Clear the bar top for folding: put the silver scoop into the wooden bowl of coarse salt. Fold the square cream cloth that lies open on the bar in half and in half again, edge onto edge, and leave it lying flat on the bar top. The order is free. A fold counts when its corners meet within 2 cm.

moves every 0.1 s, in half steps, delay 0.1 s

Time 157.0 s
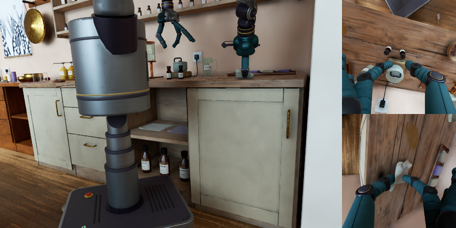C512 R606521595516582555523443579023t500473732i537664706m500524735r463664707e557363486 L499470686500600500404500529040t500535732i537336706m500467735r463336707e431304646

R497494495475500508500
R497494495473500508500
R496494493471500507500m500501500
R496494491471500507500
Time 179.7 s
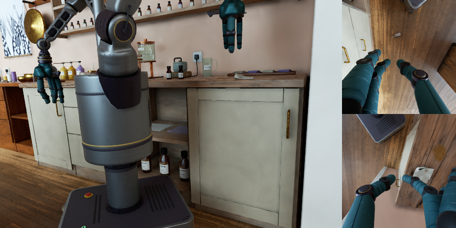C512 R581488570500600500528500596021t500474732i537663708m500523735r463656713e505363498 L293551645492600503460500408000t500479733i537461752m500460751r463460752e374385664

Lt500466478i500513498m500527497r500515498
Lt500472481m500527498
L498502498500498500500t500474481m500526498
L499514496500490500500t500476482m500525498
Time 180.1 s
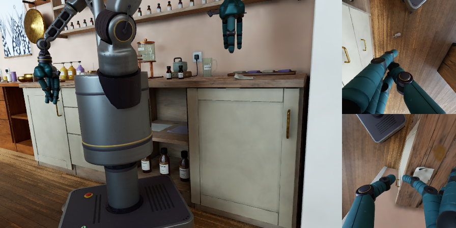C512 R581488570500600500528500596021t500474732i537663708m500523735r463656713e505363498 L293551645492600504460500408000t500471731i537484749m500451753r463484749e374385664

L501530494502482502500t500476481i500501500m500528498
L503546493504474501500t500474479
L502556491504468501500t500474478m500527498
L503560493504466501500t500475479m500526498e477550536
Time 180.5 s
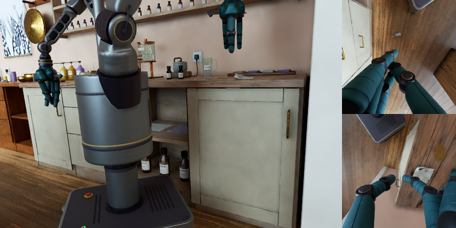C512 R581488570500600500528500596021t500474732i537663708m500523735r463656713e505363498 L293557645491600504472501404000t500472731i537485749m500450753r463485749e371389666

L505560493504466501500t500474477m500525498e480554539
L505560493505466503500t500468471m500524498e475550526
L502560491507466503500t500468470e471544517
L502560491507466503500t500477478e475552524
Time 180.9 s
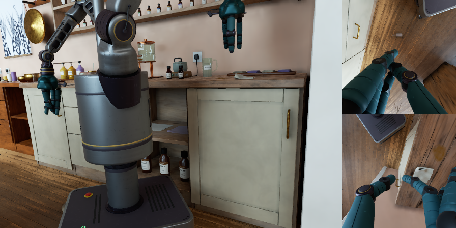C512 R581488570500600500528500596021t500474732i537663708m500523735r463656713e505363498 L294571644490599504498504400000t500470728i537485749m500449753r463485749e366399673

R497496497 L505560493506466501500t500476477e484564536
L505560493506466501500e483562533
L503560493507466503500t500474476
L502560491507466503500t500475478
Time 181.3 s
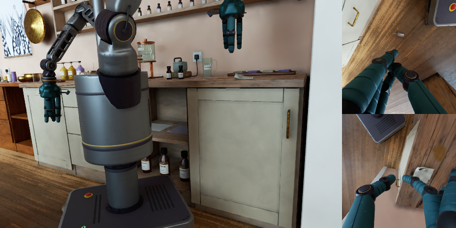C512 R581488570500600500528500596021t500474732i537663708m500523735r463656713e504363498 L295585643488599505524508403000t500469726i537485749m500449753r463485749e361412679

L505560493506466501500
L503560493506466501500t500474477m500522499
L503560493507466503500t500475478m500526499e486566521
L503560493507466503500e494574528
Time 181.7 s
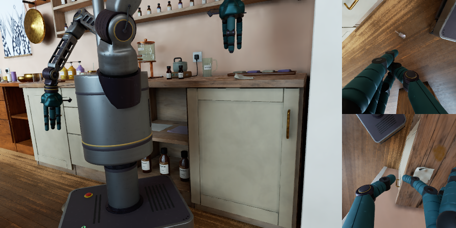C512 R581488570500600500528500596021t500474732i537663708m500523735r463656713e504363498 L295600641486599506551513415000t500469726i537485749m500448753r463485749e354427683

L505560495506466501500t500474477m500526499e490570521
L503558493508466500500t500475478
L502558491509466502500t500475479
L505560493509466502500t500474478
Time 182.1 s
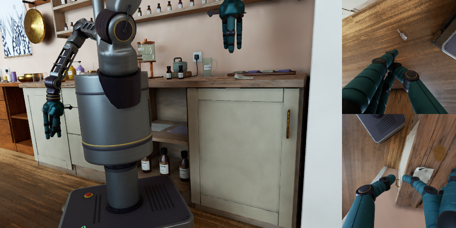C512 R581488570500600500528500596021t500474732i537663708m500523735r463656713e505362498 L296614640484598507572516432000t500470726i537485749m500448753r463485749e351440685

L505560495508468500500t500475479
L505556493506470501500
L503548493506472501500t500474478
L502534498506478501500t500475479e502544510
